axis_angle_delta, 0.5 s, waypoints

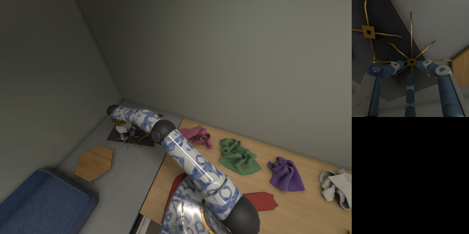R 281 623 898, 3 7 -100, -63 78 4, 32, tips 0 -25 147, 20 12 147, -21 12 147. Base. Head 20 52. Camera 11 177 1609, 58 21 -79, 34 -94 0

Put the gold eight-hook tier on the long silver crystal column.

position: 0.5 1.2 0.2; rotation: -0.03 0.08 -1.00 5.5; gripper: 7.2; thumb: 0.0 -2.0 0.0; index: 1.9 1.1 0.0; middle: -1.8 1.1 0.0
